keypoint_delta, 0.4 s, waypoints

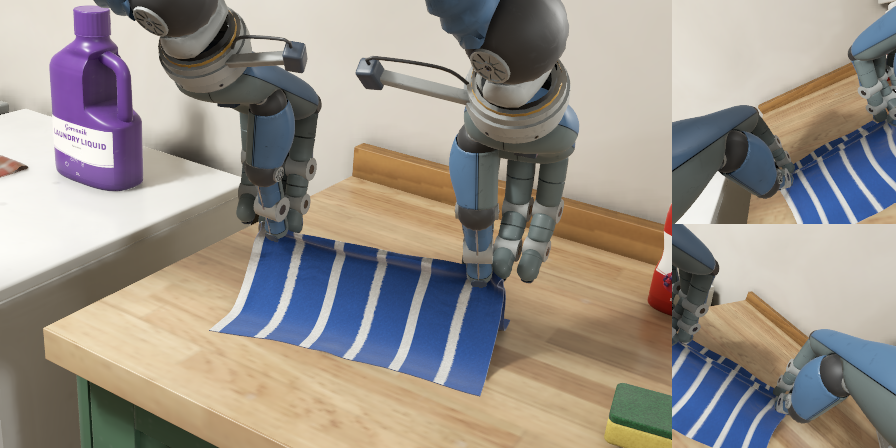R 183 412 859, 2 100 3, 37 -4 93, 0, tips 26 62 198, 38 82 200, 7 79 198, -22 81 194. L -37 413 944, 8 100 1, -36 4 -93, 0, tips 26 -63 198, 37 -83 201, 7 -81 198, -22 -81 194. Camera 1428, 3 41 91, 100 -6 0

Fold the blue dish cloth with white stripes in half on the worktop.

R516443538507501522507497522t503525491i498485494m500497498r500500500 L513444541509500514512495522t503476491i499517494m500504498r500500500
